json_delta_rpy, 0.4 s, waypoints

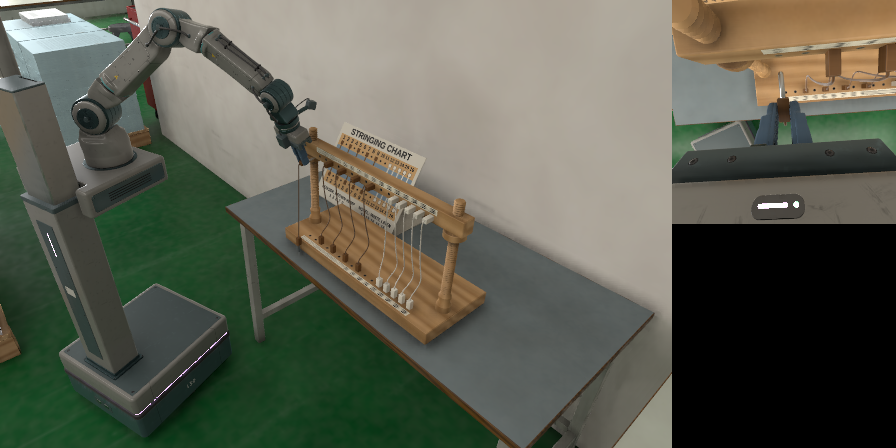R 284 -608 335, 32 -11 -94, -33 -94 0, 13. Base. Camera -797 -1377 977, 71 43 -55, 52 -86 0

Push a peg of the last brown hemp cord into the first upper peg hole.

{"arm": {"position": {"x": 3.1, "y": 0.2, "z": -0.2}, "grip": 0.00}}
